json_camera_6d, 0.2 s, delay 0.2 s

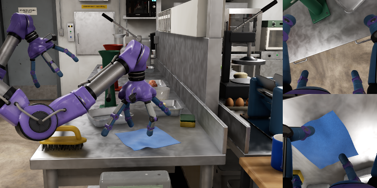R -9 120 1111, 4 96 28, -61 -20 77, 90, tips 0 -61 179, 146 0 158, 0 49 179, -146 0 157. L -411 -108 1456, 50 80 35, 39 15 -91, 195, tips 0 110 179, 110 0 179, 0 -110 179, -110 0 179. Camera 1308, 0 -98 -22
{"right": {"position": [-0.009, 0.120, 1.111], "rotation": [-0.793, 0.204, -0.574, -0.608, -0.202, 0.768], "gripper": 0.090, "thumb": [0.000, -0.061, 0.179], "index": [0.146, 0.000, 0.158], "middle": [0.000, 0.049, 0.179], "ring": [-0.146, 0.000, 0.157]}, "left": {"position": [-0.411, -0.108, 1.456], "rotation": [0.778, -0.584, 0.232, 0.386, 0.154, -0.909], "gripper": 0.195, "thumb": [0.000, 0.110, 0.179], "index": [0.110, 0.000, 0.179], "middle": [0.000, -0.110, 0.179], "ring": [-0.110, 0.000, 0.179]}}

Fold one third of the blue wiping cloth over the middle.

{"right": {"position": [-0.011, 0.123, 1.091], "rotation": [-0.885, 0.179, -0.429, -0.462, -0.244, 0.852], "gripper": 0.058, "thumb": [0.000, -0.041, 0.179], "index": [0.146, 0.000, 0.158], "middle": [0.000, 0.036, 0.179], "ring": [-0.146, 0.000, 0.157]}, "left": {"position": [-0.410, -0.109, 1.456], "rotation": [0.778, -0.583, 0.232, 0.387, 0.155, -0.909], "gripper": 0.195, "thumb": [0.000, 0.110, 0.179], "index": [0.110, 0.000, 0.179], "middle": [0.000, -0.110, 0.179], "ring": [-0.110, 0.000, 0.179]}}
